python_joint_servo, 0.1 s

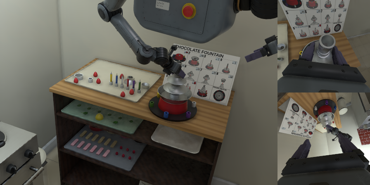R joints -53 116 19 126 -9 21 60, 376 -182 429, 7 76 -64, -100 9 0, 94. L joints 36 50 -112 115 51 -48 -129, 380 167 223, 75 -16 -65, -20 -98 0, 58. Torso joints 768. Base. Camera -896 -429 861, 73 48 -49, 58 -81 7
right.servo_j([-0.921, 2.028, 0.323, 2.196, -0.150, 0.368, 1.044])
right.gripper.move(0.094)
left.servo_j([0.637, 0.874, -1.954, 2.005, 0.885, -0.842, -2.248])
left.gripper.move(0.058)
torso.move(0.768)
base.move(0.000, 0.000, 0.000)

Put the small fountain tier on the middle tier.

right.servo_j([-0.922, 2.028, 0.323, 2.196, -0.150, 0.368, 1.044])
left.servo_j([0.635, 0.878, -1.957, 2.015, 0.895, -0.843, -2.258])
